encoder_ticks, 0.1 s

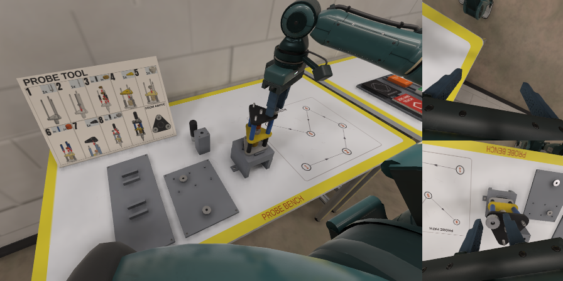R joints 88 74 -79 107 93 -99 13, 413 -375 1042, 0 0 -100, -35 94 0, 39. L joints 92 96 -98 136 -94 86 -123, 278 360 967, 0 -1 -100, -29 96 -1, 110. Torso joints 425. Base. Head -26 46. Camera 102 -35 1355, 63 -30 -72, -43 -90 0
3055,2888,1149,3265,3103,917,2198,39,3091,3142,938,3598,977,3025,649,110,425,0,0,2048,1755,2568

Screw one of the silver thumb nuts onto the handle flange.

3047,2888,1159,3266,3100,915,2022,39,3091,3142,938,3597,977,3025,649,110,425,0,0,2048,1755,2568
